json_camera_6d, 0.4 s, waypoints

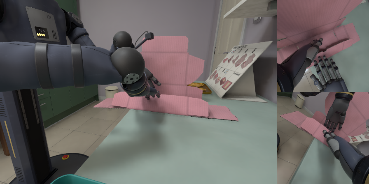R 1 74 460, 5 89 45, 28 -44 85, 25, tips 55 104 74, 27 143 97, 3 145 110, -18 145 98, -40 122 85. L 44 -4 516, 29 80 -53, -34 -43 -83, 29, tips 55 -104 74, 27 -143 97, 4 -154 102, -18 -144 98, -40 -123 85. Base. Camera 1011, 1 -96 -27
{"right": {"position": [0.001, 0.074, 0.460], "rotation": [-0.960, -0.082, 0.268, 0.277, -0.440, 0.854], "gripper": 0.025, "thumb": [0.055, 0.104, 0.074], "index": [0.027, 0.143, 0.097], "middle": [0.003, 0.145, 0.110], "ring": [-0.018, 0.145, 0.098], "little": [-0.040, 0.122, 0.085]}, "left": {"position": [0.044, -0.004, 0.516], "rotation": [0.893, -0.424, -0.149, -0.344, -0.432, -0.834], "gripper": 0.029, "thumb": [0.055, -0.104, 0.074], "index": [0.027, -0.143, 0.097], "middle": [0.004, -0.154, 0.102], "ring": [-0.018, -0.144, 0.098], "little": [-0.040, -0.123, 0.085]}, "base": [0.000, 0.000, 0.000]}

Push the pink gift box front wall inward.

{"right": {"position": [-0.004, 0.070, 0.436], "rotation": [-0.960, -0.089, 0.265, 0.278, -0.419, 0.864], "gripper": 0.025, "thumb": [0.055, 0.104, 0.074], "index": [0.027, 0.144, 0.096], "middle": [0.005, 0.144, 0.111], "ring": [-0.018, 0.145, 0.097], "little": [-0.040, 0.122, 0.086]}, "left": {"position": [0.044, 0.009, 0.513], "rotation": [0.898, -0.423, -0.122, -0.341, -0.494, -0.800], "gripper": 0.029, "thumb": [0.056, -0.104, 0.074], "index": [0.026, -0.144, 0.096], "middle": [0.004, -0.154, 0.102], "ring": [-0.030, -0.131, 0.109], "little": [-0.040, -0.123, 0.085]}, "base": [0.000, 0.000, -0.001]}
